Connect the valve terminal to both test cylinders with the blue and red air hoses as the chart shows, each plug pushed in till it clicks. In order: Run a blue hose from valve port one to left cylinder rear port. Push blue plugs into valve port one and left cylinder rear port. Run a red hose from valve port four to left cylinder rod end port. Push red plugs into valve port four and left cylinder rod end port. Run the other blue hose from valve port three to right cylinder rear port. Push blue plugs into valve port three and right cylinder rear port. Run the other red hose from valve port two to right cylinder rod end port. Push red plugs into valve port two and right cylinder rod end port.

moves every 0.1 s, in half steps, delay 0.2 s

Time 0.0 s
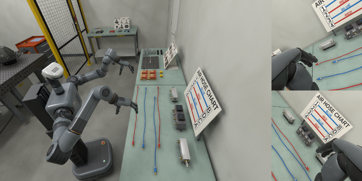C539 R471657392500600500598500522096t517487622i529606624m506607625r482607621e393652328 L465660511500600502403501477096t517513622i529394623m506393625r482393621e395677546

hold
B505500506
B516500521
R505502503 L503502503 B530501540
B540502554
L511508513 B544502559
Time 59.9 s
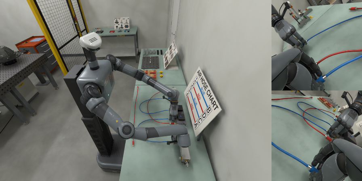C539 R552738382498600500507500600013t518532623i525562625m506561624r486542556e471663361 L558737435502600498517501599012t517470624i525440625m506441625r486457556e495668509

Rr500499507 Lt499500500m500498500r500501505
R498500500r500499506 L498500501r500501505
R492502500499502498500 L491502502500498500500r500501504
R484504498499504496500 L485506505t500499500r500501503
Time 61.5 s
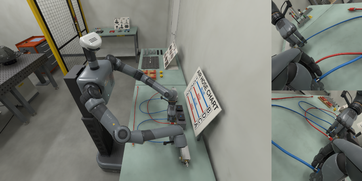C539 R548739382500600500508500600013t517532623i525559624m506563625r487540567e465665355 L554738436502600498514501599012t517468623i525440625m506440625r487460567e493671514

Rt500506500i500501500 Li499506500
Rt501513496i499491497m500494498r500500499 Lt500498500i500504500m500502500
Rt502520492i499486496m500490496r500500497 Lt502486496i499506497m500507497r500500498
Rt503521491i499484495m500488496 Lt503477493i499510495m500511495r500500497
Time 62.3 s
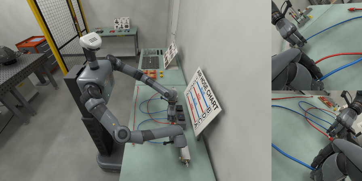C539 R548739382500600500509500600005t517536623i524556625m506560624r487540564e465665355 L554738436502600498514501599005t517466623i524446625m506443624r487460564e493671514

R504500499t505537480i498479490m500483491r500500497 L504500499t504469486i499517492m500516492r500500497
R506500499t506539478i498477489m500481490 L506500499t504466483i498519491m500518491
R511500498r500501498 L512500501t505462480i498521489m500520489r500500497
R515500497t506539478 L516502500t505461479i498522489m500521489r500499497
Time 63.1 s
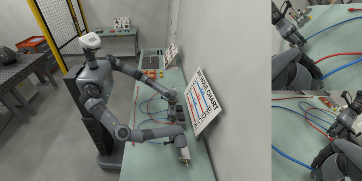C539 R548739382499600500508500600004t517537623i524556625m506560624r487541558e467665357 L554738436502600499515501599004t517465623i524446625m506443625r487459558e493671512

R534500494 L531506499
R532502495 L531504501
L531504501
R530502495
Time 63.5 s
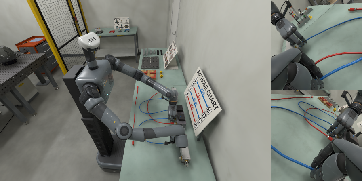C539 R549739382499600500508500600004t518538623i524556625m506560624r487542557e469664360 L555738436501600498515501599004t518465623i524446625m506443625r487458557e494669509

R521502497499502496500 L522504501
R513502499 L512504501
R504500501 L504504501
R498500500 L496504501
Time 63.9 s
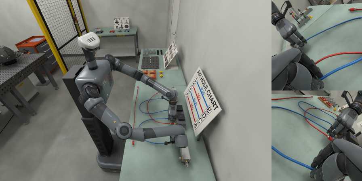C539 R549739382499600500508500600004t517538623i524556625m506560624r487542557e469665359 L555738436501600498515501599004t518465623i524446625m506443625r487458557e494670509

R498500501 L496504501
hold
hold
Rt505535483i498479491m500483492r500501499 L497502503
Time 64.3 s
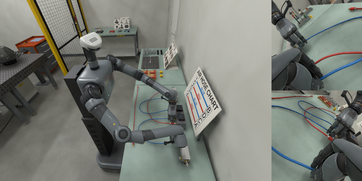C539 R549739382500600499509501600004t517537623i524555625m506560624r487542557e466665356 L555738436502600498514501599004t517465623i524447625m506443625r487458557e493671513

R498498500t504530486i499482492m500486493 L496502501
Rt503527488i499484493m500488494r500501500 L496502501t505463481i498521490m500520489
R498500500t501513494i500496497m500495497r500499504 Lt502480492i499507496m500509495r500501504
Rt500497499i501510500m500504499r500497507 Lt500501499i501490500m500496499r500502508
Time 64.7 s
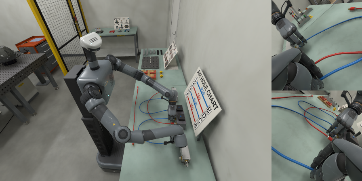C539 R549739382500600500509500600004t517537624i524555625m506560625r486543556e465665356 L555738436502600498514501599004t517465623i524447625m506443625r487458557e493671513

Rt500491500i501511500m500506500r500499506 Lt499508500i501491499m500491499r500501507
Rt500489501i501511500m500506501r500499506 Lt499510501i501487500m500491500r500500506
Ri501506500m500504501r500500505 Lt499510501i501492500m500493500r500500504
Rt500497500i500502500 Lt500504500i500496500m500498500
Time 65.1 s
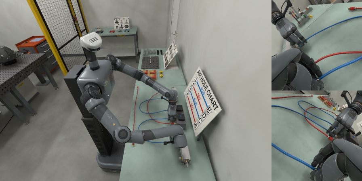C539 R549739382500600499509500600012t517534623i525562625m506563624r487541562e465665356 L555738436502600499514501599010t517466623i525440625m506439624r487460563e493671513

Lt501500500
R496492501500502500500i500499500 L497492503500498500500t500498500
R487476501500504500500 L488476507500494500500m500500501
R471464501500512500500 L475466521500486500500t500499500
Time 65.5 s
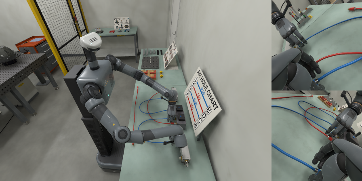C539 R549739382500600499509500600024t517527624i525567625m506567625r487541567e465665355 L554738436502600498514501599025t517474623i525433624m506433624r487460567e493671513

R452460505500524500500e432486439 L456464539500474500500
R438468508500532500500e419482435 L442472560500466500500
R434478509502536500500 L435480581500462500500
R437488507502536500500 L438488596500460502500
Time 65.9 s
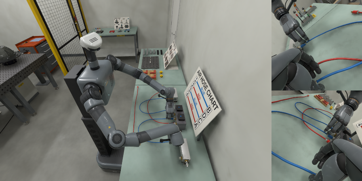C539 R543733383500600499519501598023t517527623i525567625m506567625r487541567e456664347 L550732441502600499503501600023t517473624i525433624m506433625r487460567e489674526

R441494506500534500500 L442490605500460502500t500501500
R445498505500534500500i500501500 L442494614500462502500
R445500505502534500500 L439498619500462500500
R445500505502534500500t500499500 L438502621500464500500i500499500m500499499
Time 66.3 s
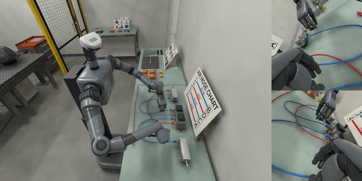C539 R529730384500600499544501590023t517527623i525567625m506567625r487541567e439659336 L536729460503600499475501597023t517473624i525433624m506433625r487460567e472676550

R446500503500532500500 L442504624501464502500
R448502504500532500500m500501500 L445506627501464502500t500501500m500499500
R449504506500532500500 L447506627502466500500
R447506508500532500500t500499500i500501500 L447506627502464500500
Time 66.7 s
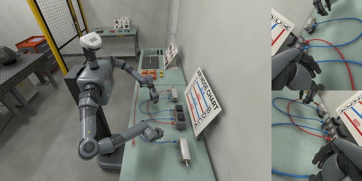C539 R517729385500600499565501576024t517526623i525567625m506567625r487541567e425654331 L523728487503600500449502586025t517474624i525432624m506433624r487460567e449669570

R444508509500532500500 L446506625500464500500
R445510507500532500500m500501500 L444508622500464500500i500499500m500499500
R445510505500534500500 L442510622502464500500
R443512505500534500500 L445512620502462500500
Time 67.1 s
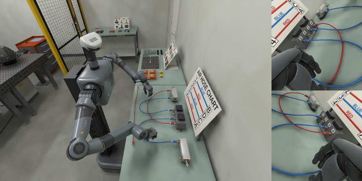C539 R506730386500600499581501558026t517525623i525568625m506568625r487541567e412653331 L511729514503600500428502569026t517475624i525432624m506432625r487460567e426652581

R441516506500534500500 L447516619502460500500
R441518506500534500500t500499500 L450520614502460500500t500501500
R438520508498536500500 L452524608501460502500
R439522506498534500500 L456528598502462500500
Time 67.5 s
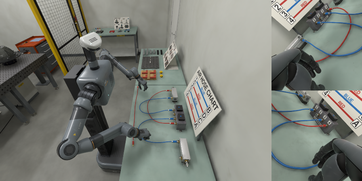C539 R493733387500600500593500536027t517525623i525568625m506569625r487541567e396659336 L499731538503600500412502547027t517475624i526431624m506431625r487460567e405642579

R439526506500532500500 L461528587502464500500
R445526505500528500500 L467526568502468500500
R456522504498522501500e447510551 L475522552502474500500
R473514502498514501500 L486514532502484500500
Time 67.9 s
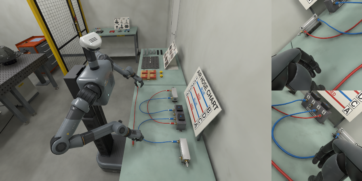C539 R480737389500600500599500511028t517525623i525568625m506569625r487541567e377667349 L489737559502600501402502521028t517475624i526431624m506431625r487460567e390644573

L497506514
R500502500
hold
hold
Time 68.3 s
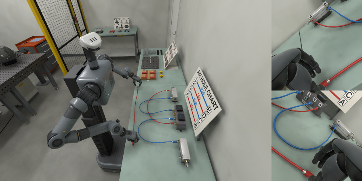C539 R473741389500600499600500499028t517524623i525568625m506569625r487541567e369668357 L486740567502600502400501508028t517475624i526431624m506431625r487460567e384648568

R500516498 L500514502
R500532498 L501530504500498500500
R500534498 L503534503
R500528498 L502530500
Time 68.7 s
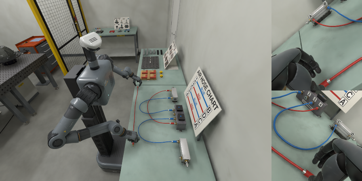C539 R473742389500600499600500499028t517524623i525568625m506569625r487541567e369669358 L486741567501600502400501508028t517475624i526431624m506431625r487460567e385649568

R500522500 L500522500
R498516500 L500514500
hold
R500502500
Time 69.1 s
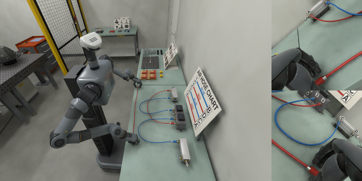C539 R473748389499600499600501499028t517524623i525568625m506569625r487541567e369672360 L486747567501600502400501507028t517475624i526431624m506431625r487460567e386654567

Rt500502500i500496500m500496500 Lt500497500i500502500m500503500
Rt500505500i499494500m500494500 Lt500495500i500504500m500505500
Li500504500m500505500
Rt500504500i499494499m500494499 Lt500495500i500504500m500506500
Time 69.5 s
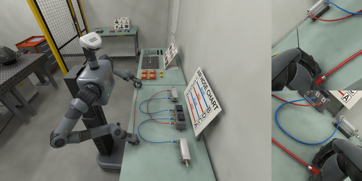C539 R473749389500600499600500499027t517525623i525568625m506568625r487541567e369672360 L486748567501600502400501507027t516475623i525431624m506432625r487460567e386654567

Rt500504500i499494499m500494499 Lt500495500i500504500m500506500
Ri499494500m500495500 Li500504500m500506500
Rt500504500m500495500 Lt500495500i500505500m500506500
Rt500506498i500498499m500498499 Lt500497500i500505500m500501500
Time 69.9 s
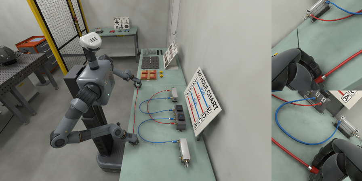C539 R473749389500600499600500499014t517530623i525561624m506560624r487541567e369672360 L486748567501600502400501507017t516471624i525436625m506439625r487460567e386654567

Rt502522492i499491496m500491495r500500497 Lt501499499i500505500m500500499
Rt504535483i499484492m500485491 L500504502t501497499i500501500m500502499
Rt505538481i498481492m500482490r500500497 Lt502481494i499506497m500510496r500500498
Ri498480491m500481490r500500497 Lt504467487i499514494m500517492r500500497
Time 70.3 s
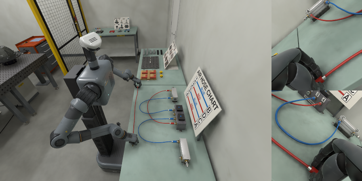C539 R473749389500600499600500499010t517532623i525558624m506558624r487541566e369672360 L486748567501600502400501507012t516470624i525441625m506441625r487460567e386654567

Rr500500497 Lt506457479i498520491m500521489
Rr500500497 Lr500500497
Rt506537481r500500497 Lm500520489r500500497
Lr500500497
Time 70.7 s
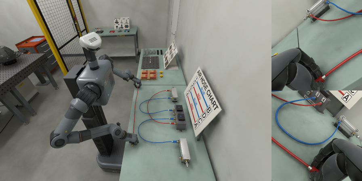C539 R473749389500600499600500499008t516534623i524558624m506558624r487541562e369672360 L486748567501600502400501507008t517467624i524442624m506443625r487460565e386654567

Rr500501497 Lr500500497
R502500500 L502500500
R502488500 L502488499500502500500t506460479r500500497
R504472501500498500500m500481489r500501498 L503472495500504500500
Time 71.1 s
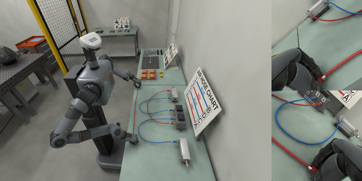C539 R473749389500600499600500499008t517534623i524558624m506558624r487541559e369672360 L486748567501600502400501507008t516467624i524442624m506443625r487459561e386654567

R506454501500494500500 L507456489500506500500
R511442498500494502500 L514442485500506500500m500520488r500499498
R523438489500492502500 L522436476500508500500
R536438480500490502500 L535438467500510500500
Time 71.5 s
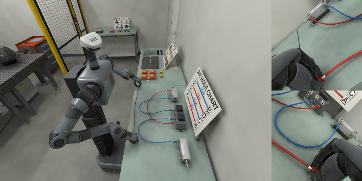C539 R474744389500600499600500501008t516534623i524558624m506558624r486542556e370669357 L487742566501600502401501510007t516466624i524442624m506443625r487459558e386649569

R550446471500490502500e558470440 L554446453500512500500r500498499
R565458462497486503500e573470437 L571456443500516500500
R575472454497480503500e585462438 L582470433500522500500
R582482448495472505500 L586484424500530500500
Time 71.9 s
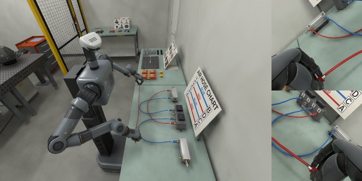C539 R481731385498600498600502508007t517534623i524558624m506558624r486543556e378663346 L494729559502600502401501517007t516466623i524442624m506443625r487458557e391644573

R582496448495466505500 L585502421500538500500
R581506452494462507500 L582512423498544500500e632494525
R576512456494458507500 L578514422498546500500e623510511
R573510460494458507500 L575512417500546500500e606540494
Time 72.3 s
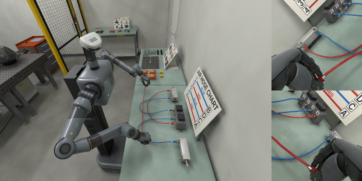C539 R498727374495600494596506527007t517534623i524558624m506557624r486543556e398654333 L512726543502600502407501538007t516466623i524442624m506443625r486457556e412644581

R571512461494460507500 L570508404500548498500e599562480
R568512467494460507500 L562506396499546498500
R560508471495460505500 L555506390498544500500
R556502474495460505500 L548504384498544500500
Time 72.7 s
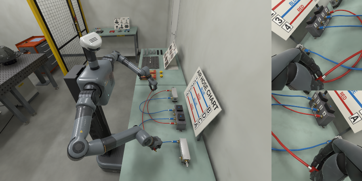C539 R514729365493599487583513555007t517534623i524558624m506557624r486543556e418650330 L529729525502600502426500567007t516466623i524442624m506443625r486457556e437652580

R549500477494460507500 L541502380498544500500
R543498482494462507500 L537502377498542500500
R537498484495464505500 L533500378500538498500
R532500487495466505500 L527498379500536498500
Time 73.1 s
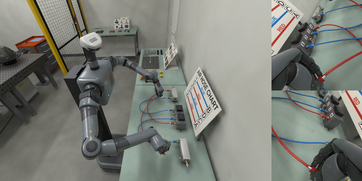C539 R527731359493598481562519576007t517534623i524558624m506557624r486543556e433655333 L540730500503600501452501588007t516466623i524442624m506443625r486457556e457664570

R528500488495468505500 L522498380498536500500
R527500490494468507500 L521498379498536500500
R527500492495468505500 L519500385500534498500
R526504494495468505500 L519504396500534498500
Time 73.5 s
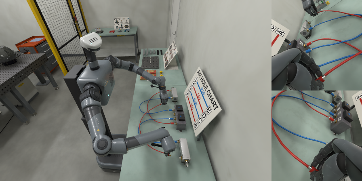C539 R534731356494597476540525588007t517534623i524558624m506557624r486543556e444657337 L547730474503600500479501598007t516466623i524442624m506443625r486457556e475671553

R520522494495470505500t507536482 L516522426500532500500
R515538495495474505500 L511536455500530500500
R511538496495482503500 L509534480498522500500
R510524500498488501500 L510524494499512498500
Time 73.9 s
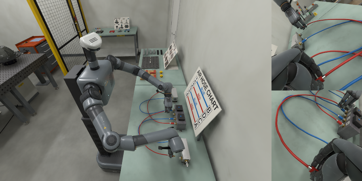C539 R540733354497596471517529594007t517534623i524558624m506557624r486543556e454659343 L551732452503600499505501600007t516466623i524442624m506443625r486457556e488672533

L506512501
R500500500
L500498500
R500500500
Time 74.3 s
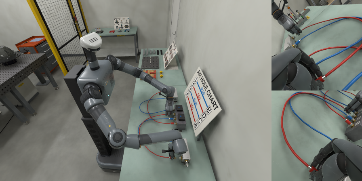C539 R542739354498595469506531595007t518534623i524558624m506557624r486543556e460661348 L553738449503600499516501599007t516466623i524442624m506443625r486457556e490672526

hold
R506502501499500504500 L506496499501502502500
R512500503501498506500 L511494496501502504500
R518498504501498506500 L515494495499502504500
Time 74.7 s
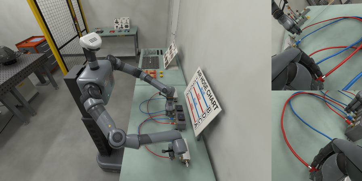C539 R542739354498595469507531595007t518534623i524558624m506557624r486543556e460661348 L553738449504600498515501599007t516466623i524442624m506443625r486457556e490672526

R518500502 L515498497
R516500500 L515498497
R513498499 L511500498
R508500500 L508500500
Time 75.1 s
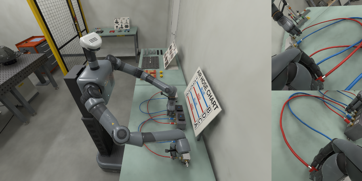C539 R545739354495595469505531595007t518534623i524558624m506557624r486543556e465661352 L556737448501600498517501599007t516466623i524442624m506443625r486457556e492670522

R506500499 L508500500
hold
R502500500
R502500500t504536482i498479490m500483490
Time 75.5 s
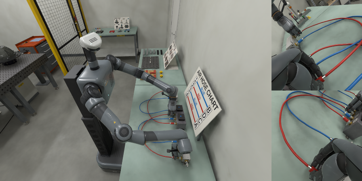C539 R547739354495595469505531595007t518534623i525558624m506556624r486543556e468660355 L558737448501600499517501599007t516466623i524442624m506443625r486457556e493670519

hold
R502500500 L502500499
R506500499 L507500498
R511500498 L511498496
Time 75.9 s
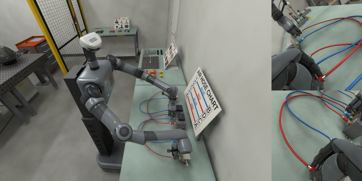C539 R547739354495595469505531595007t518534623i524558624m506556624r486543556e468660355 L558737448501600499517501599007t517466623i524442624m506443625r486457556e493670519

R515500497 L515498499
R517500498 L516500500500500500500t504461480i498520490
R515502497 L517500498
R515500497 L515498497
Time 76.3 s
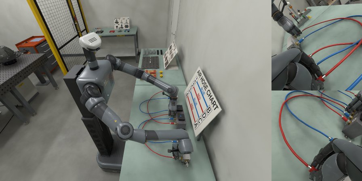C539 R549738354494595469505531595007t518534623i524558624m506556624r486543556e470660357 L559737448501600498517501599007t517466623i524442624m506444625r486457556e494669517

L515500497
hold
hold
R506504499500500500500 L506504499500500500500
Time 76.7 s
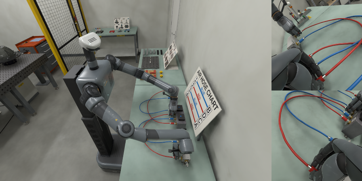C539 R549738354494595469505531595007t518534623i525558624m506556624r486543556e472660359 L559737448500600499517501599007t517466623i524442624m506444625r486457556e495668516

Rt503536482
hold
hold
R504502499500500500500 L504502499500500500500
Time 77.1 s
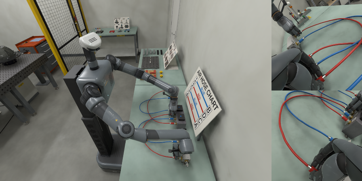C539 R549739354494595469504531595007t518534623i524558624m506556624r486543556e472660358 L559737448500600499517501599007t517466623i524442624m506444624r486457556e495668516

hold
hold
hold
R502502499 L502502499
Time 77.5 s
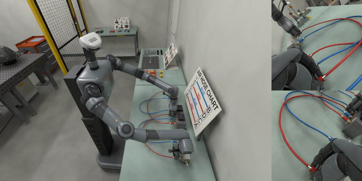C539 R549739354494595469504531595007t518534623i524558624m506556624r486543556e471660358 L559737448500600499517501599007t517466623i524442624m506444624r486457556e495668516

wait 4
Rt501521492i499488495m500490495 Lt501477491i499511495m500511494
Rt500502500i500499500m500499500 Lt500498500i500501500m500501500
Rt500499500i500501500m500501500 Lt500501500i500499500m500499500
Rt500499500i500502500m500501500 Lt500501500i500498500m500499500
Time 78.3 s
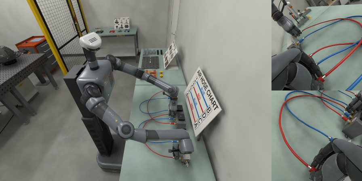C539 R549739354494595469504531595007t518533623i524558624m506556624r486543556e471660358 L559737448500600499517501599007t517466623i524442624m506444624r486457556e494669517

Rt500499499i500502499m500502499 Lt500501499m500498499
Rt500498500i500502500m500502500 Lt500501499i500497500m500497500
Rt499497500i500504500m500506500r500499503 Lt500504499i501494500m500492500r500501503
Rt499497500r500498506 Lm500494500r500503506
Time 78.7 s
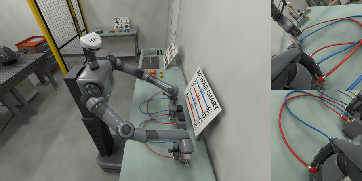C539 R549739354494595469504531595012t518531623i525560624m506558624r486543556e471660358 L559737448500600499517501599012t517469624i525440624m506442625r486457556e495668516

Rt499499500r500498508 Lt499502500i500498500r500502507
Rr500498504 Lt500500501i500500501r500500505
R496500501500500498500i500501500r500500505 L495500503r500501506
R485504501499502494500r500500505 L488502505500496498500t500499500r500501504
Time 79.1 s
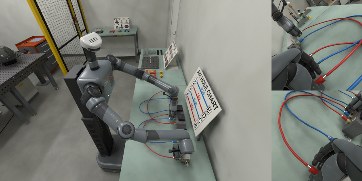C539 R549739354494595469504531595020t517528623i525564624m506564624r487541561e471660358 L560737447500600499517501599021t517473623i525435624m506435624r487459561e495668516

R480504499499504494500r500500503 L482504506501496496500t500499500
R478502499499504496500r500500501 L479504503499496498500
R484500500 L485502503
R492502500 L493502502
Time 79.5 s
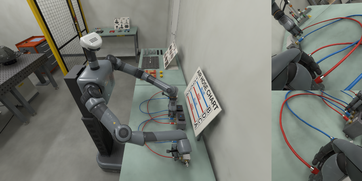C539 R547740354496595469507531595020t517528623i525565624m506564624r487540567e466661353 L558738448501600499515501599020t517472624i525435625m506435624r487460567e493670520

hold
hold
Rt500504500i500496500m500496500 Lt500495500i499507500m500505500
hold
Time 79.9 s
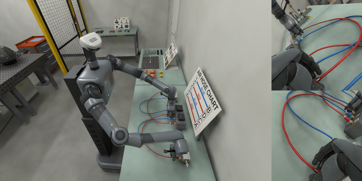C539 R545740354497595469508531595020t517528623i525565624m506564624r487540567e463662351 L556738449502600498514501599020t517472624i525435625m506435624r487460567e492671523

Lt500495500i499507499
Rt500503500i500496500m500496500 Lt500495500i499507499m500505500
Rt500503500i500496500 Lt500500499i499507500m500501500
Ri500496500m500501500 Lt501488496i499507498m500505498r500500499
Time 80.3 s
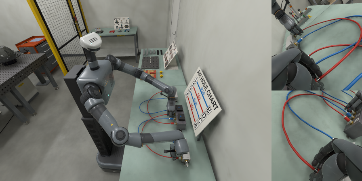C539 R545740354497595469508531595013t517532623i525561624m506561624r487540567e463662351 L556738449502600498514501599011t517468624i525442625m506439625r487460567e492671523

Rt500498500i500496500 Lt503473490i499514494m500512494r500500497
Ri500496500 Lt505461482i498519490m500518491
Ri500495500 Lt504468486i499516492m500514493r500500497
Ri500495500 Lt504467484i499517492m500516492r500500497
